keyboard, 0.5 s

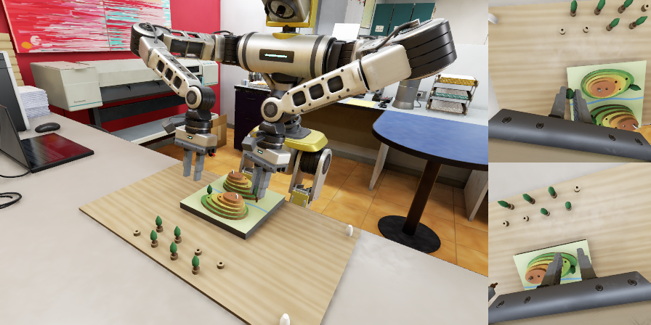R -130 356 665, -11 98 -17, -83 0 56, 29. L 50 357 590, -16 98 -12, -61 0 79, 15. Base. Camera 496, 2 43 90, 100 -4 0

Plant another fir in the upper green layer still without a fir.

R> a64 f50 s70 z3 L> d6 f3 w131 e13 j1 x7
